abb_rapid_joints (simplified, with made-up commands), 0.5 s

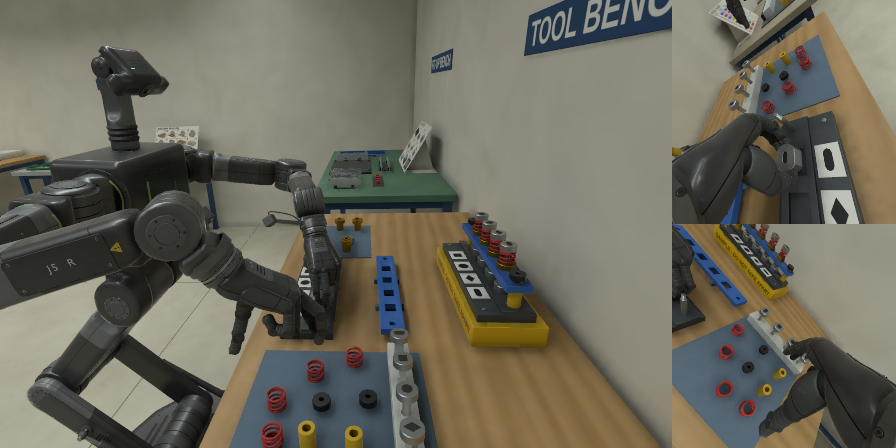R joints 86 85 -72 104 90 -64 3, 458 -423 1022, 0 0 -100, 96 30 0, 96, tips 15 -12 123, 23 106 124, 6 106 125, -10 40 66, -21 39 60. L joints 83 15 -88 89 76 -53 7, 469 -103 903, 0 0 -100, -37 93 0, 33, tips 15 -23 124, 24 -72 125, 6 -71 125, -10 -43 56, -22 -42 51. Torso joints 280. Base. Camera 591 -854 1359, -9 93 -35, 100 8 -4
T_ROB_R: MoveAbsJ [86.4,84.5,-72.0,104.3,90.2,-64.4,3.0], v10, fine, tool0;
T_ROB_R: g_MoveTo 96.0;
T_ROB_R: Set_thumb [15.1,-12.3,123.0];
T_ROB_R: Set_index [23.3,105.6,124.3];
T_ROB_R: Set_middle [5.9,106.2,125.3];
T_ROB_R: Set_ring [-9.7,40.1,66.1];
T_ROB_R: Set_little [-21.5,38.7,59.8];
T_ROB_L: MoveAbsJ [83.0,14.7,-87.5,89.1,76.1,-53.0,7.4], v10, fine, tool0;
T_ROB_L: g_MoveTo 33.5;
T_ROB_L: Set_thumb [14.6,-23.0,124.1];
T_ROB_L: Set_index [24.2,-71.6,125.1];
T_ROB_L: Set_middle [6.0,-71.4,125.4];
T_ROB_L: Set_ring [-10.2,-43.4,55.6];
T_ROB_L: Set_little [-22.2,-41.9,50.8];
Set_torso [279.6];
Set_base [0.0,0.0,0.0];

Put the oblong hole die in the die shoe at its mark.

T_ROB_R: MoveAbsJ [86.3,84.5,-72.0,104.3,90.3,-64.3,2.9], v10, fine, tool0;
T_ROB_R: Set_thumb [14.9,-11.9,123.1];
T_ROB_R: Set_index [23.1,105.6,124.2];
T_ROB_R: Set_ring [-9.8,39.9,66.7];
T_ROB_R: Set_little [-21.3,38.6,59.8];
T_ROB_L: MoveAbsJ [82.4,15.0,-87.7,89.2,75.5,-52.5,7.4], v20, fine, tool0;
T_ROB_L: g_MoveTo 18.7;
T_ROB_L: Set_thumb [17.4,-55.7,113.0];
T_ROB_L: Set_index [21.9,-54.2,120.2];
T_ROB_L: Set_middle [5.2,-54.8,119.0];
T_ROB_L: Set_ring [-10.3,-43.7,55.3];
T_ROB_L: Set_little [-21.8,-41.9,51.0];
Set_base [0.1,-0.2,0.0];
